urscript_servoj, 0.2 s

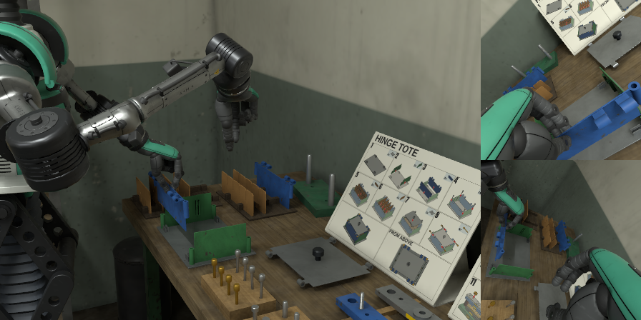R joints 48 70 -33 107 111 -77 -44, 428 -243 354, 6 11 -99, 27 95 12, 25, tips 15 27 124, 24 67 125, 6 67 126, -10 41 66, -21 39 59. L joints 37 31 -76 131 1 -108 87, 330 38 160, 9 2 -100, -97 -21 -9, 0, tips 15 -41 124, 23 -53 125, 5 -52 125, -10 -42 56, -22 -42 51. Torso joints 419. Base. Camera 208 -1320 664, 21 93 -31, 98 -22 0
servoj([0.8400, 1.2148, -0.5681, 1.8590, 1.9335, -1.3430, -0.7750]) # right
rq_move(188) # right
set_thumb([0.015, 0.027, 0.124]) # right
set_index([0.024, 0.067, 0.125]) # right
set_middle([0.006, 0.067, 0.126]) # right
set_ring([-0.010, 0.041, 0.066]) # right
set_little([-0.021, 0.039, 0.059]) # right
servoj([0.6434, 0.5447, -1.3240, 2.2925, 0.0087, -1.8836, 1.5137]) # left
rq_move(255) # left
set_thumb([0.015, -0.041, 0.124]) # left
set_index([0.023, -0.053, 0.125]) # left
set_middle([0.005, -0.052, 0.125]) # left
set_ring([-0.010, -0.042, 0.056]) # left
set_little([-0.022, -0.042, 0.051]) # left
set_torso([0.419])
set_base([0.000, 0.000, 0.0000])

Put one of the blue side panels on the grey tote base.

servoj([0.8396, 1.2153, -0.5680, 1.8602, 1.9335, -1.3424, -0.7744]) # right
rq_move(189) # right
set_thumb([0.015, 0.026, 0.124]) # right
set_ring([-0.010, 0.041, 0.065]) # right
servoj([0.6157, 0.5677, -1.3346, 2.2621, 0.0004, -1.8107, 1.5193]) # left
set_thumb([0.016, -0.057, 0.118]) # left
set_index([0.021, -0.043, 0.122]) # left
set_middle([0.006, -0.044, 0.121]) # left
set_little([-0.021, -0.041, 0.051]) # left
